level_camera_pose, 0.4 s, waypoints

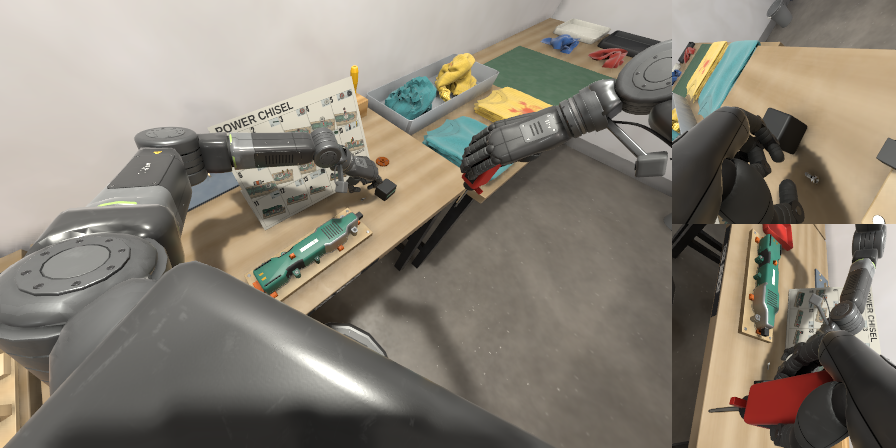R 302 338 344, -1 94 35, -99 5 -15, 36, tips 5 20 124, 21 68 125, 4 72 126, -13 67 122, -28 63 109. L 85 547 475, 4 99 13, -98 7 -20, 10, tips 18 -29 106, 18 -65 108, 7 -44 74, -10 -40 66, -21 -39 59. Base. Head 26 57. Camera 592, 0 84 54, 100 0 0
R576585336499594535401505485036t500500500i500500500m500500500r500500500l500500500 L521637369504599513402507480010t500500500i500500500m500500500r500500500l500500500 B500500500 E500500

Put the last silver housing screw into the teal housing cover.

R576584336499594535401505485021t508540487i499479493m501484495r501495499l501500500 L522639369514594531402508520010
